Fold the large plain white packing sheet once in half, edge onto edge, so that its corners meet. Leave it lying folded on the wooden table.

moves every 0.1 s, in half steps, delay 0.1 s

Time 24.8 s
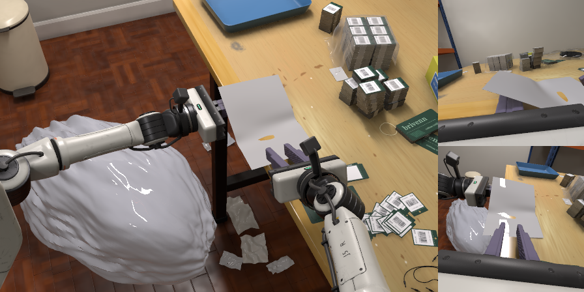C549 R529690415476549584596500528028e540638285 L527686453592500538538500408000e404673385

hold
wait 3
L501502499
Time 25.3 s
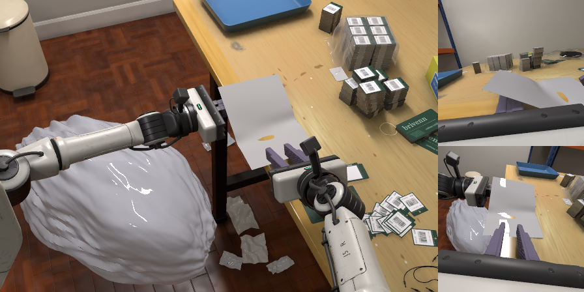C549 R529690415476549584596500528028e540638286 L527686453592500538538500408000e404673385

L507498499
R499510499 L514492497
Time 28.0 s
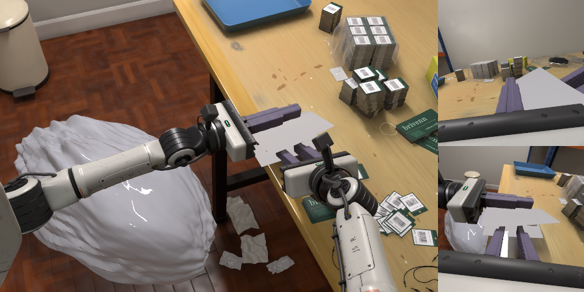C549 R534690417475549584596500528028e540640288 L541682434592500538538500408000e411686377

L500518494
L500512497
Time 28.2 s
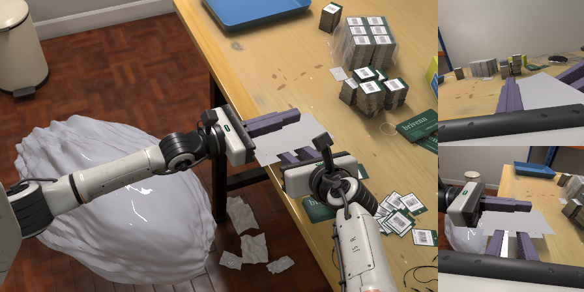C549 R534690417475549584596500528028e540640288 L541684434592500538538500408000e411688377

hold
hold
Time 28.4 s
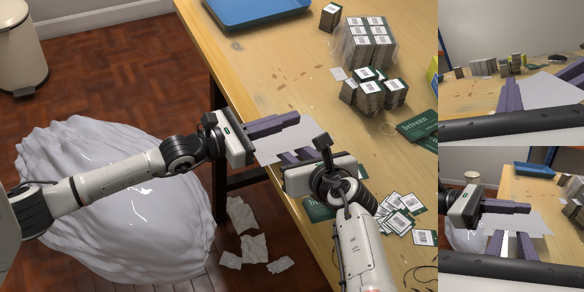C549 R534690417475549584596500528028e540640288 L541684434592500538538500408000e411688377

L500510500
L500518500
L500522503
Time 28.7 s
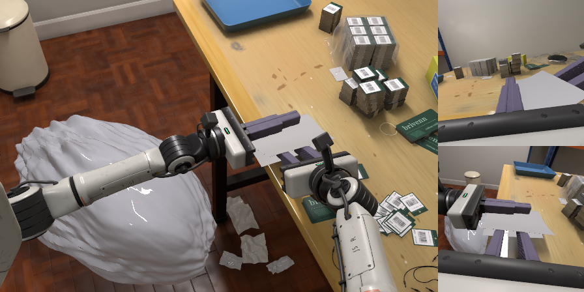C549 R534690417475549584596500528028e540640288 L541685434592500538538500408000e410689376

L501520504499500501500
L500520506
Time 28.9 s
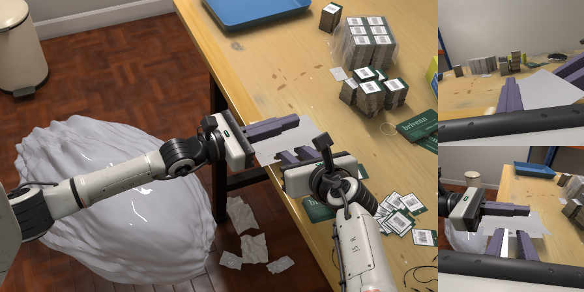C549 R534690417475549584596500528028e540640288 L541687434592500538538500408000e411689376

L500516503
L499510501
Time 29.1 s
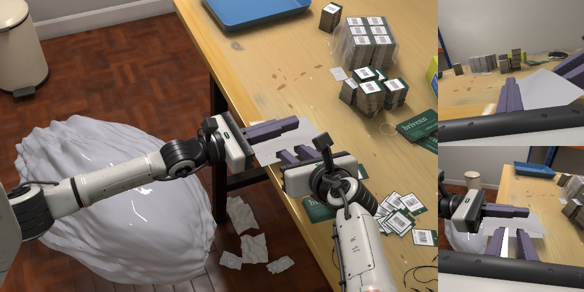C549 R534690417476549584596500528028e540640288 L541689434592500538538500408000e411688376

hold
hold
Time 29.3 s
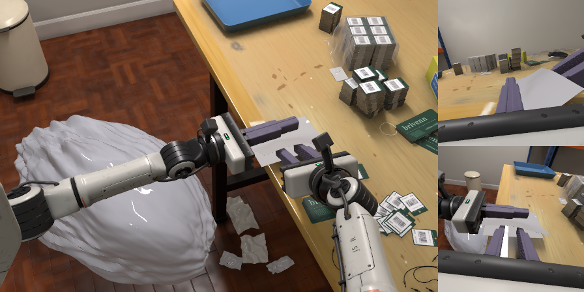C549 R534690417476549584596500528028e540640288 L541689434592500538538500408000e411688376

L500494503
L500478506500500500500
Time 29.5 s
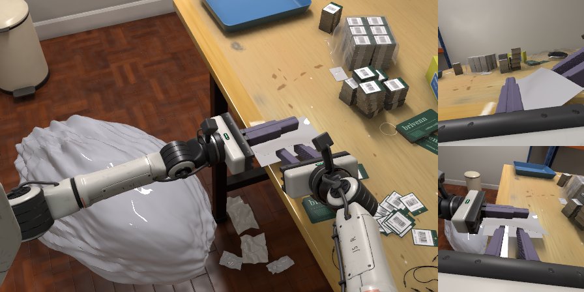C549 R534690417476549584596500528028e540640288 L541689434592501538538500408000e411688377

L494462514
L488462522503500500500
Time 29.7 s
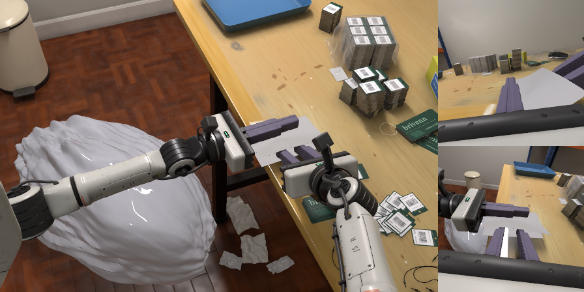C549 R534690417475549584596500528028e540640288 L541686435592500538538500408000e410686378

L474472525506500503500
L460482519510502504500
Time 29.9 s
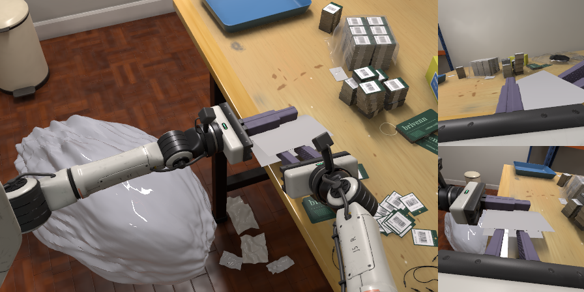C549 R534690417475549584596500528028e540640288 L539682438592500538538502408000e408683380

L442494503518502507500
L429496488525500509500
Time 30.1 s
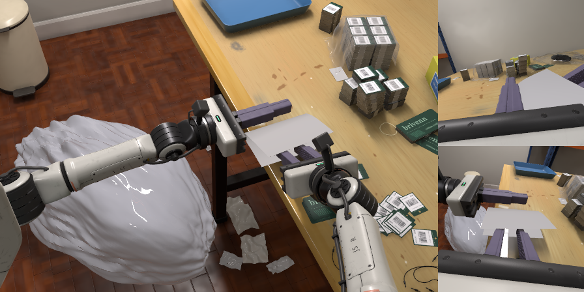C549 R534690417475549584596500528028e540640288 L534680439593501537537507407000e401688384

L418498479530498510512e418576519
L413502468532500513500
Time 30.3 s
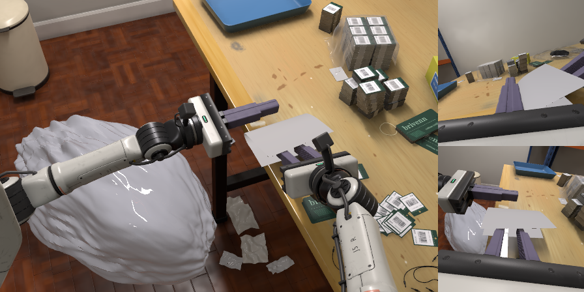C549 R534690417475549584596500528028e540641288 L525680437592500538537517409000e392697386

L420506458534500515530
L437506452535500513500
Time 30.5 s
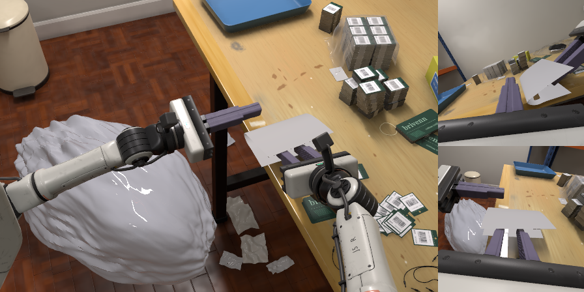C549 R534690417475549584596500528028e540641288 L516680434592501538536531412014e383703387

L464506451534502512513e462536492
L488504453531502512500e490530484
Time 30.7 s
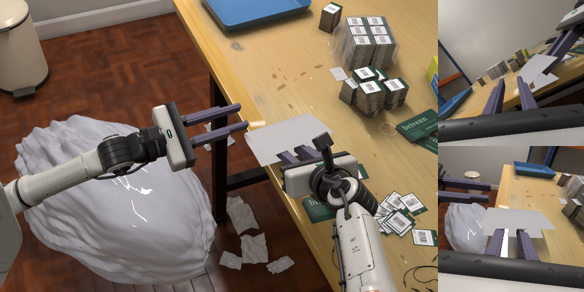C549 R534690417475549584596500528028e540641288 L509680428592500539535544417038e378707386

L508502459527500510500e512524480
L517502469521500510500e523520481
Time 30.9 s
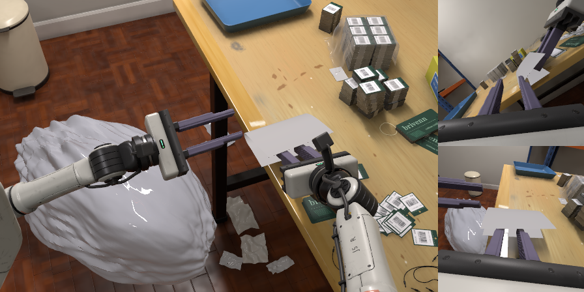C549 R534690417475549584596500528028e540640288 L509681423592500538532554422038e379710384

L516504479513500507500e520514486
L510500490506500503500e510506493
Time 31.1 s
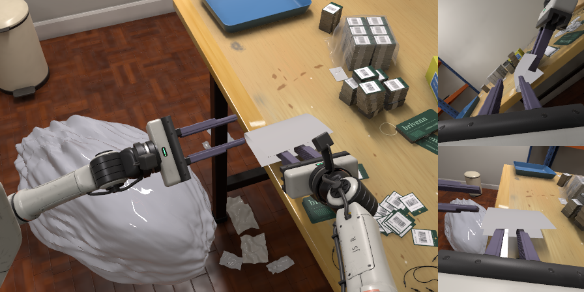C549 R534690417475549584596500528028e540641288 L511681420592500538530561427038e381711383

Le503502497
hold
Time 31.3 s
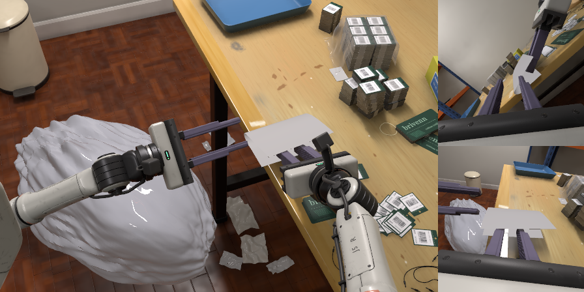C549 R534690417476549584596500528028e540641288 L511681420592500539530562428038e382711382

L500502500
hold
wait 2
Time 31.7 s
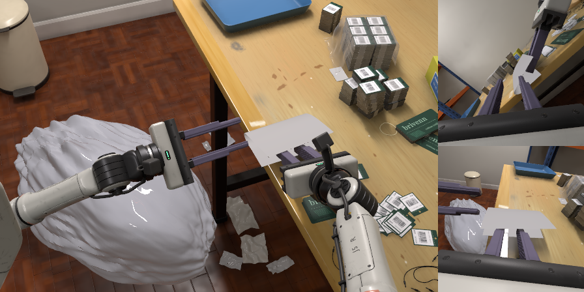C549 R534690417476549584596500528028e540641288 L511681420592500538530562427038e382712382

L501504501
hold
L500502500
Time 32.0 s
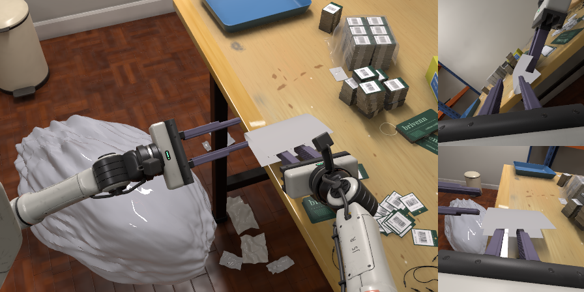C549 R534690417476549584596500528028e540641288 L511681420592500539530562427038e382712382

hold
L500502500503500500482
L503504497514500506500e500502497
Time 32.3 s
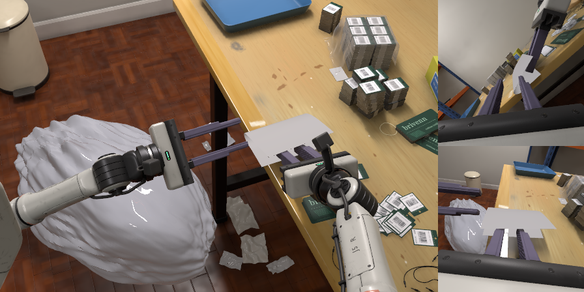C549 R534690417476549584596500528028e540641288 L511681420592500538530562428038e381712382

L504508493528500512500e503506494
L504508490534500515500e507514487
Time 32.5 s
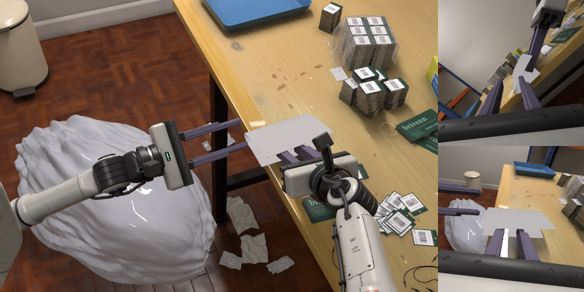C549 R534690417476549584596500528028e540641288 L512682419592500538528568432038e382712382

L503508492534500515500e510520482
L504506493535500513500e512518480
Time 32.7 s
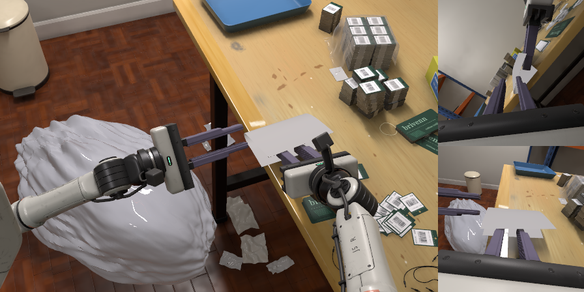C549 R534690417476549584596500528028e540641288 L512682418592500538524578442020e383714380

L504506493535500513500e512518480
L503508492534500515500e512518480
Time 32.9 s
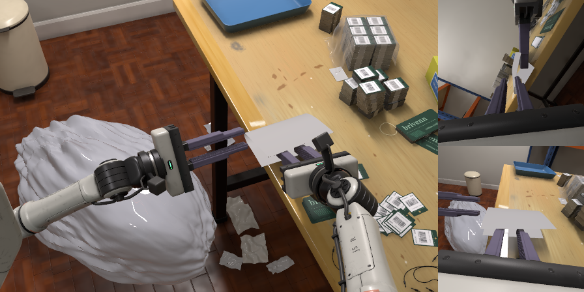C549 R534690417476549584596500528028e540640288 L512683417592500538520586453020e384716377

L504508493531500515500e512516480
L510506496523500509500e513508487
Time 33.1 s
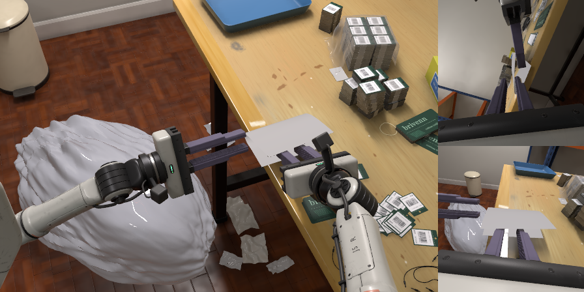C549 R534690417476549584596500528028e540640288 L513684416592500538515592464020e385718375

L517504503513500504500e516500493
L535502513
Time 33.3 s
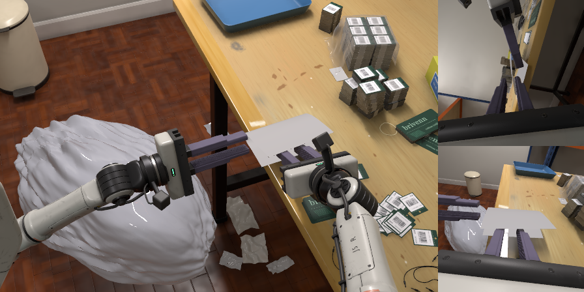C549 R534690417476549584596500528028e540641288 L514684416592500538512595471020e387718375

L552498522
L566502525
